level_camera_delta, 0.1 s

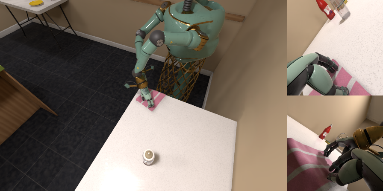R 9 698 526, 14 83 -54, -5 -54 -84, 3, tips 13 32 104, 18 48 105, 3 47 105. L 17 701 433, 2 100 -2, -63 3 77, 46, tips 13 -10 104, 18 -69 105, 4 -68 105. Camera 714, 0 82 57, 100 0 0

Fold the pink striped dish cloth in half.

R497494502500500500503t500497501i500500500m500500500 L500501500500500500501t500501500i500500500m500500500
